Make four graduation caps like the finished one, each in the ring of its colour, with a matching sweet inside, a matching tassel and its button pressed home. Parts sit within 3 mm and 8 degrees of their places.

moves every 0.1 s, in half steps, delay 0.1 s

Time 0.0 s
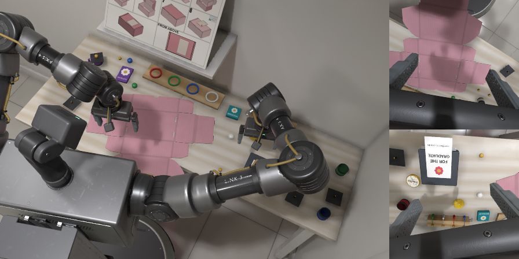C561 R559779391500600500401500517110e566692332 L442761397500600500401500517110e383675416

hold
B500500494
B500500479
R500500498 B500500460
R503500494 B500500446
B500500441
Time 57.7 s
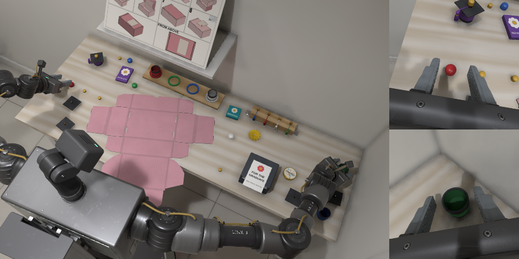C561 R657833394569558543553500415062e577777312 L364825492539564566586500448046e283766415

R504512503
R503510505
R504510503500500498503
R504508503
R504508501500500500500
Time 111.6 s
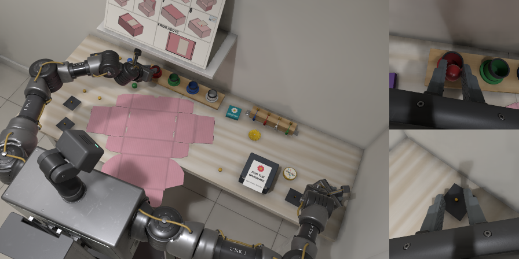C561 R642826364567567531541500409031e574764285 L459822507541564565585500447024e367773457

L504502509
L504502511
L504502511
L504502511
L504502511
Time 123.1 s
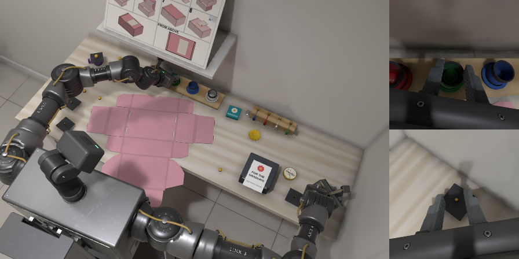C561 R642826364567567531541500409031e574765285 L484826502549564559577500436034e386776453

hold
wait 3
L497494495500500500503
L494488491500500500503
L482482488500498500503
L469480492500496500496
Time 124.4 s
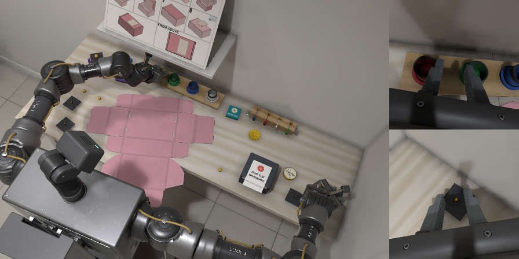C561 R642826364567567531541500409031e574765285 L469822506541565564584500446033e378774455

L431504540500478500500
L431502542500480500500
L431498542500482500504
L431498542500482500500e467490504
L433498540500484500500
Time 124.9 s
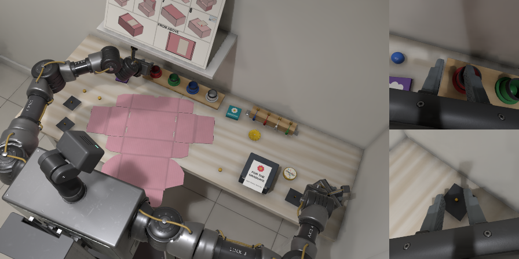C561 R642826364567567531541500409031e574765285 L450822517529565571593500463037e367774457

L435500542500488500500
L434506544500492500500
L439518541
L446530538500498500500
L457538534500498500503
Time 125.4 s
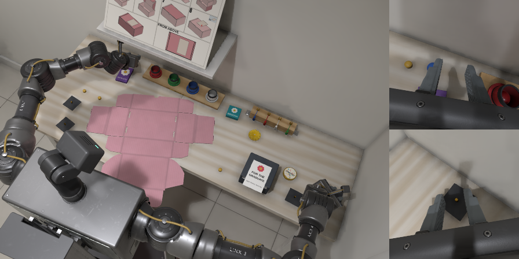C561 R642826364567567531541500409031e574765285 L436824527524565572595500469037e359773457

L466540528
L478532518
L488522510
L495508505502500500503
L498504502502500500496
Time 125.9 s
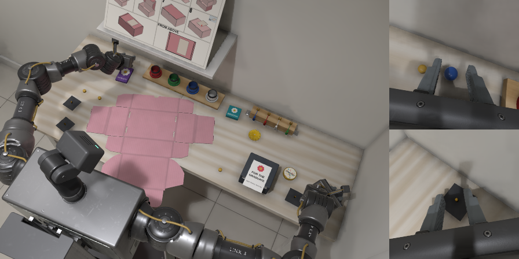C561 R642826364567567531541500409031e574765285 L429832533523565573595500469040e355777456

hold
hold
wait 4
L500502500
L502506500498500500503
L502510500
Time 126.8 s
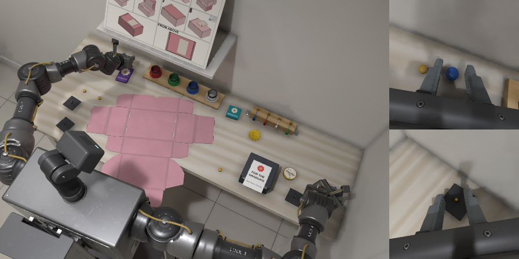C561 R642826364567567531541500409031e574765285 L429833533523564573595500469036e355778456

L502510502
L500510502500502500496
L500510502
L498512500
L500512500
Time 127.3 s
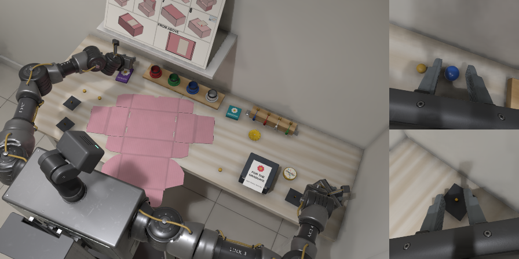C561 R642826364567567531541500409031e574765285 L429835533524565572595500469038e355779456

L500512500
L500508500
hold
L500502500
hold
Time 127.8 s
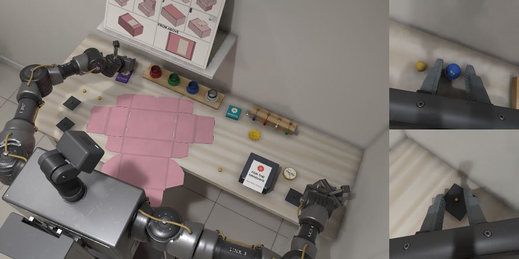C561 R642826364567567531541500409031e574765285 L429838533524565572595500469035e355780456

hold
hold
L500498500500500500496
hold
L500498500500500500496
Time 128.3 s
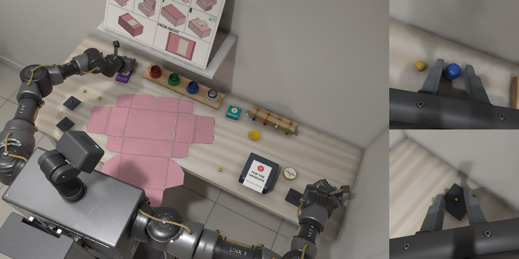C561 R642826364567567531541500409031e574765285 L429838533524565572595500469031e356780456

L500500500500500500496
L500500500500500500496
L500500500500500500496
L498500500500500500496
hold
L500500500500500500496
hold
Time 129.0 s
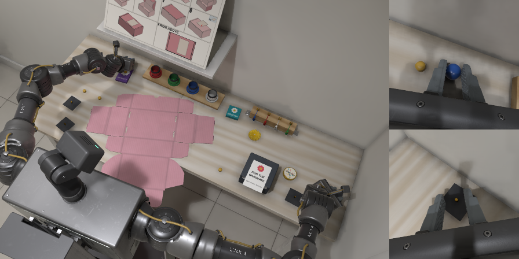C561 R642826364567567531541500409031e574765285 L429838533524565572595500469024e356780456

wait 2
L498492498
L498478498
L497458495
L498442489
L505440473500502500500
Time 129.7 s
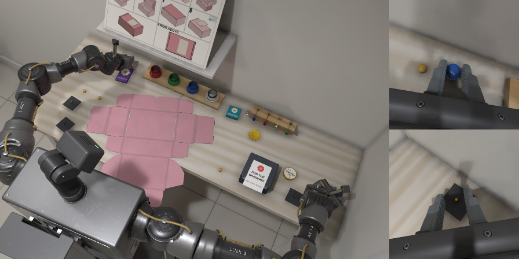C561 R642826364567567531541500409031e574765285 L429832532524565572595500469024e355778456

L517444456500506500500
L535464444500510500500
L551480436500514500500
L563490437500516500500
L569492440500518500500
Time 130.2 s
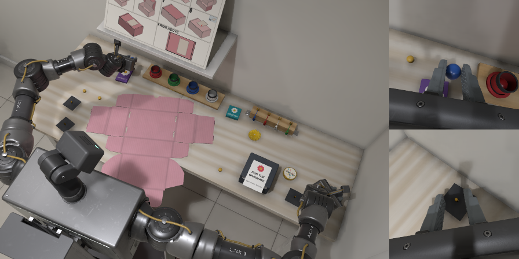C561 R642826364567567531541500409031e574765285 L439822518531564570592500460024e355774456

L571494438500518502500
L573496439500518500500
L574496443500518500500e543494500
L579498448498518500500e549494499
L580496454500518500500e553494498
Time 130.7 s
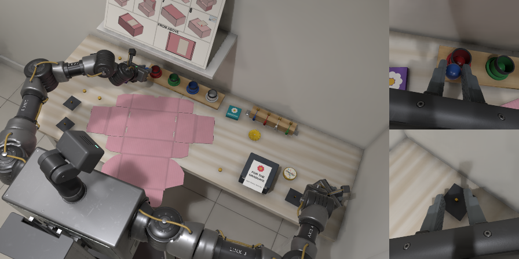C561 R642826364567567531541500409031e574764285 L457820503541564564584500446024e365773457

L584500457500518500500
L584500465500518500500
L585500470500518500500
L585504472500518498500
L585504472500518498500
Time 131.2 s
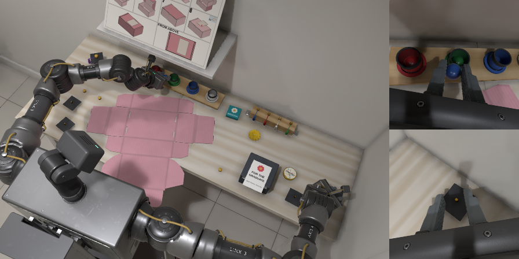C561 R642826364567567531541500409031e574764285 L479821494551564557575500433024e380773455

L586504474500516500500
L586504476500512500500
L581504483
L569506489500502500500
L547506497
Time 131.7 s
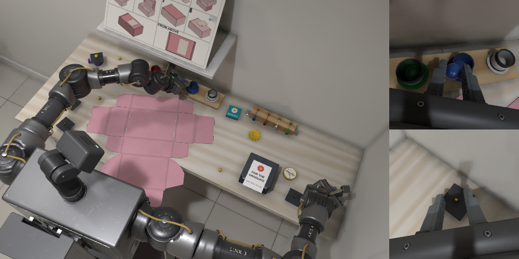C561 R642827364567567531541500409031e574764285 L499822489556565552569500427024e395773451

L526506501
L509504504
hold
L500500500
hold
hold
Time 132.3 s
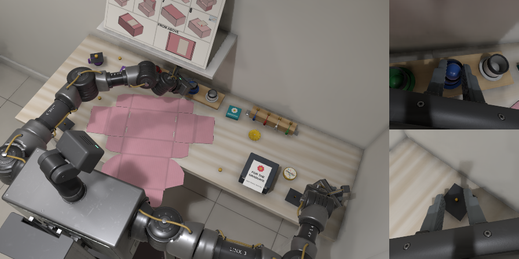C561 R642826364567567531541500409031e574764285 L504823489556565552568500427024e402774448

hold
L500500502
L501502504
L505504505500502498500
L505508505
L505510505
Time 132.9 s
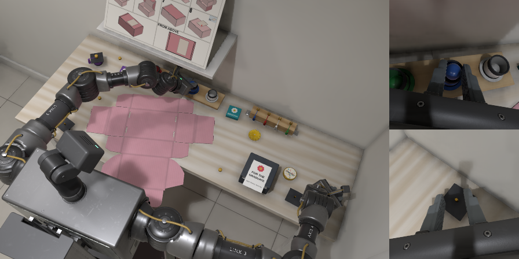C561 R642826364567567531541500409031e574764285 L505824490556564552568500427024e403774448

L504510503
hold
L500502500
hold
hold
L500500500500500500514
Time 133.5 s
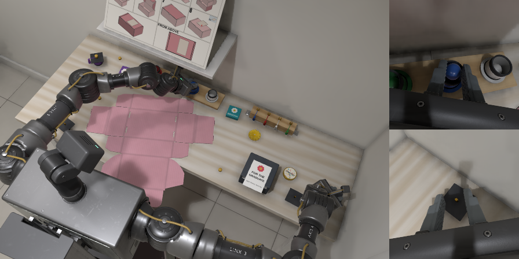C561 R642826364567567531541500409031e574764285 L505826491557564552568500427024e403775447

L500500500500500500508
hold
hold
hold
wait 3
R500502500500500500503 L496492497
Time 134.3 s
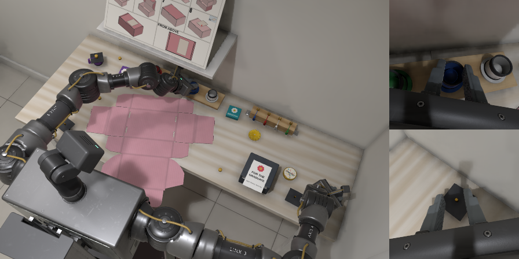C561 R642826364567567531541500409031e574764285 L505826491556564552568500427029e403775447

R502504502500500500496 L492482490
R504510503 L475474481
R506516503500500500496 L458474474
R507518505 L435480479
R507516507500500498497 L417486488
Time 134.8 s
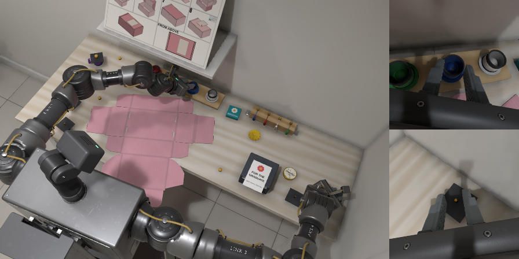C561 R643830365567567531541500409030e574765287 L498820486557564552568500427032e395773451

R503512505500500500496 L407494494500498502500
R502508502 L407500498
L409500499
R500502500 L407500498
L409500499
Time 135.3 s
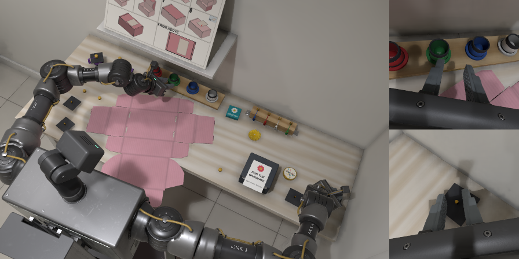C561 R644832366567568530541500409026e575765288 L474819485556564553568500427032e373773456

L406500502498498500503
L406500502
R500498500500500498503 L406500500
L407498498500500500496e406492490
L407498498
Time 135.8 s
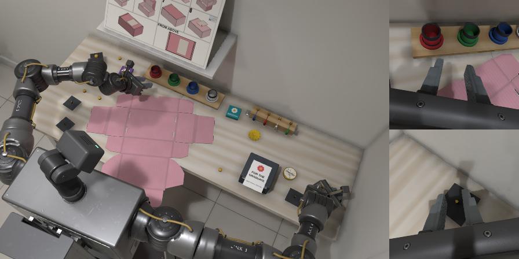C561 R644832366568567531541500409028e575765288 L450819485556564553569500428035e349774456

R500500500500500500496 L409498497
L409500495
L410500493
L410502489500500502497
R498498500 L411502487500500502507
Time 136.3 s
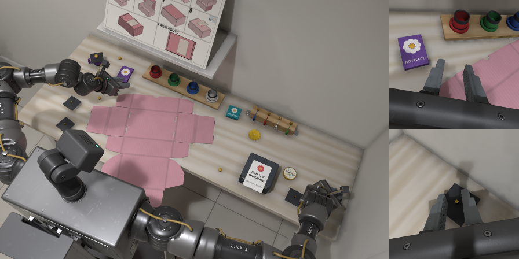C561 R644832366568567531541500409024e575765288 L427819484555564553569500428028e326773449

L411502485
L412506483
L410510481
L410514479
L409518476500500500497
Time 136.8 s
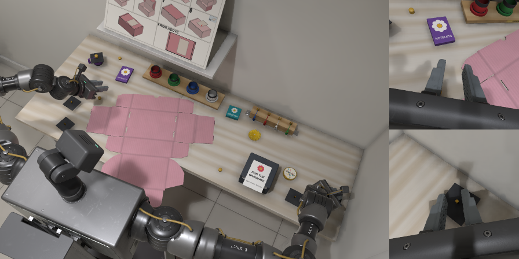C561 R644832366568567531541500409024e575765288 L404821479555565553569500428028e303773436

L413518475500500500507
L417518476
L415522476
L417524474
L423522477
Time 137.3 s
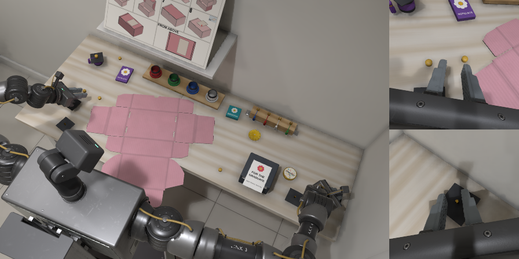C561 R644832366568567531541500409024e575765288 L382826473555565553569501428025e285770416

L435520479
L454514485
L473508491
L489504496
hold
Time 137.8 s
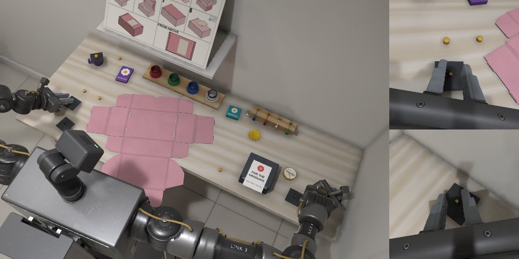C561 R644832366568567531541500409024e575765288 L372829470555564553569500428025e278766406

hold
L500500500
hold
R500500500500500500503 L500500500500500498503
R502502500 L500502500
R504504501 L500506502498500500497
R504508501500500500496 L501508504500500500496
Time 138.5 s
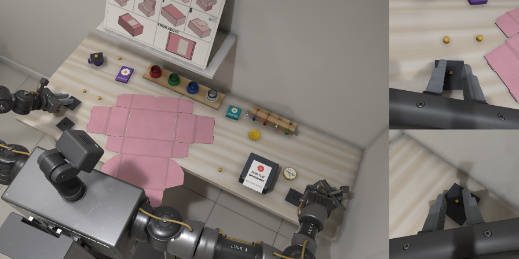C561 R644832366568567531541500409027e575765288 L372829469555564553569500428028e278766406

R504510501 L503510505500500500497
R502512500 L502512500
R500510498500500500496 L502512500500500500496
R498510498 L500512500
R500508498 L500512500
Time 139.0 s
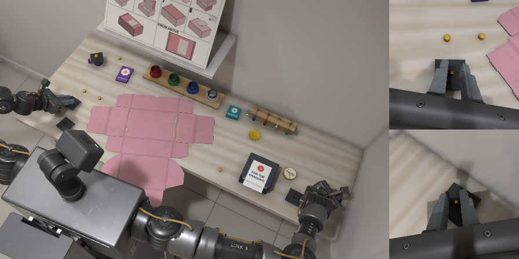C561 R645834366568567531541500409019e575765289 L372832470555564553569500428020e279767407

R500508500 L498512500
R500506500 L500512500
R500504500 L500510500
R500502498500500500503 L500508500500500500503
L500506500
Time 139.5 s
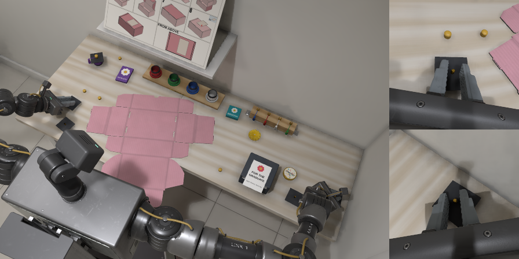C561 R645836366568567531541500409019e575766290 L372835470555564553569500428020e279768408

hold
R500502500500500500496 L500500498500500500496
hold
R500500500 L500500500
R500500500500500500507
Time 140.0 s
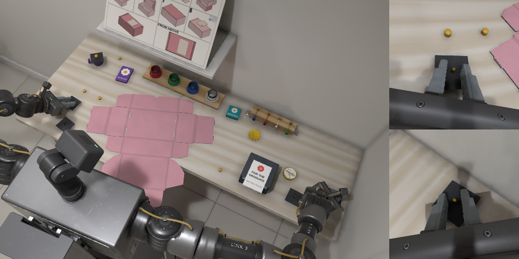C561 R645836366568567531541500409022e575766289 L372836470555564553569500428023e279769408

hold
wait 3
R502500500 L502500500
R502498500500500500493 L502498502500500500493
L502498502
hold
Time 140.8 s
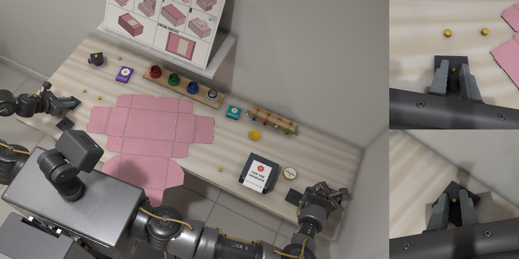C561 R645836366568567531541500409019e575766289 L372835470555564553569500428018e280769408

L500500500500500500495
R500500500500500500496
L500500500500500500497
R500500502500500500497
hold
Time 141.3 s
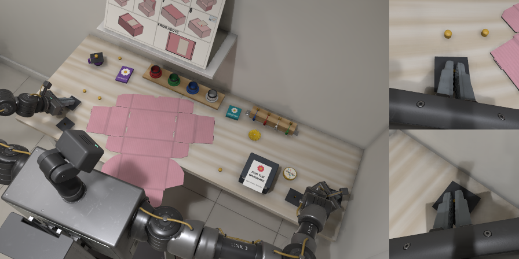C561 R645836366568567531541500409005e575766289 L372835470555564553569500428005e280769408

hold
hold
R500490500
R500478500
R500456498
R498438500
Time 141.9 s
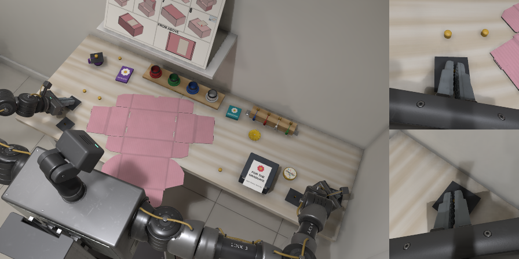C561 R645834366568567531541500409004e575765289 L372835470555564553569500428005e280769408

R486428511500496500500
R470432527500490500500
R451448545500484500500
R436464559500480500500
R426476565500478500500
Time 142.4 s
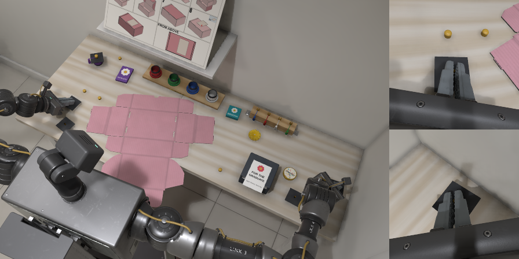C561 R639818370566567535547500412004e574763287 L372835470555564553569500428005e280769408

R422482565500476502500
R420486566500476502500
R422488566500476500500
R422490568500474500500
R422494568500474500500
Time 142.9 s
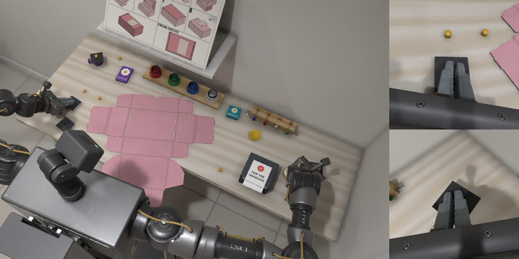C561 R620813387557567547564500423004e576763292 L372835470555564553569500428005e280769408

R422494566500476502500
R422494566500474502500e506494542
R422496565500474500500
R421498562500472500500
R421502560500472500500
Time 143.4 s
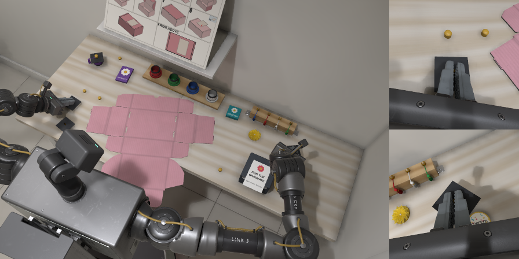C561 R598812406544567560581500441005e578763304 L372835471555564553569500428005e280769408

R424502565500470500500
R424502567500470500500
R422502568502470500500
R420502564502470500500e501500549
R420502564500470500500
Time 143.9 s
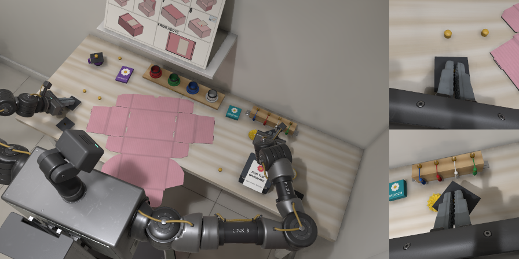C561 R580812421529567569592500461004e578764314 L372835470555564553569500428005e280769408

R422500565500468500500
R422504565500468502500
R422506565500468500500
R424506565500468500500
R424508569502468500500
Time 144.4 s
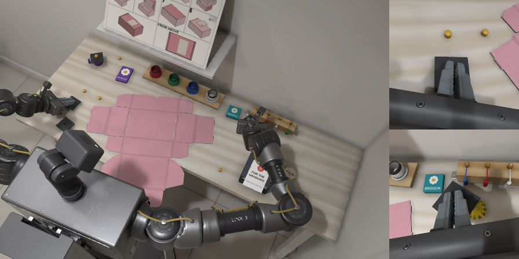C561 R560813438509567574599500488004e577765329 L372835470555564553569500428005e280769408

R425508573502470500500e482504570
R429510574500470500500
R435510573500470500500
R442512566500472500500
R450508558502476500500
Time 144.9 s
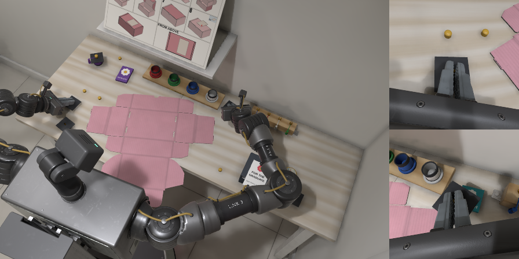C561 R540816458486567573598500518004e570767351 L372835470555564553569500428005e280768408

R465506542500484500500
R479504524500490500500
R490500512500494500500
hold
hold
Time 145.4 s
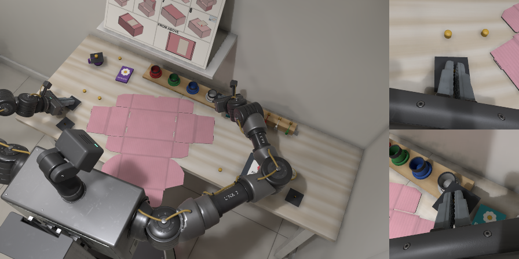C561 R533817466478567571596500529004e567767358 L372835471555564553569500428005e280768408

hold
R498500502
R495502505
R490504512500498500500
R484506519500496500500
R479508524500496500500
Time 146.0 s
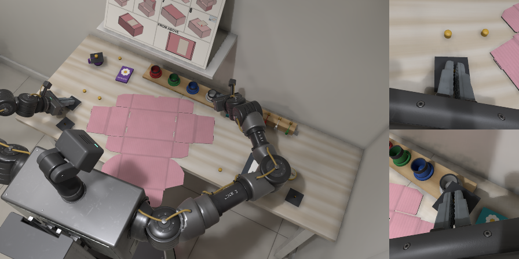C561 R531818469477567571595500531004e566768361 L372835470555564553569500428005e280768408

R476508528500496500500
R476510528500496500500
R478510530
R483512527
R487512524
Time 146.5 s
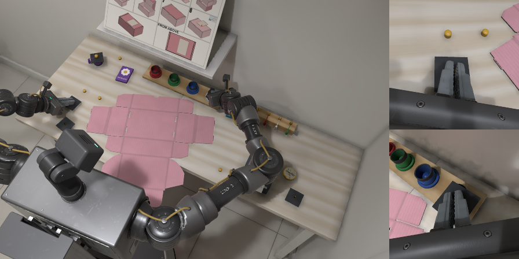C561 R526820476475567570594500533004e562769367 L372835470555564553569500428005e280768408

R493510517
R498508512
hold
hold
hold
